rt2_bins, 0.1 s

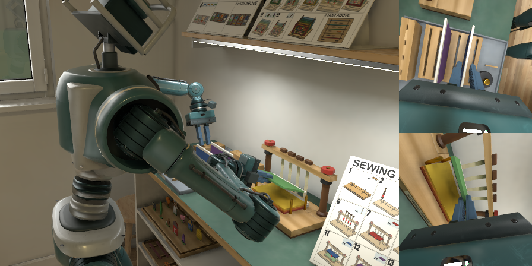R 514 -4 117, 93 9 -35, 34 4 94, 5. L 440 340 135, 4 -43 -90, -100 -7 -1, 19. Base. Camera -127 -950 615, 37 88 -30, 92 -38 2

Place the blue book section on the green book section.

0 129 128 126 128 128 128 255 128 127 126 128 128 129 211 128 128 128
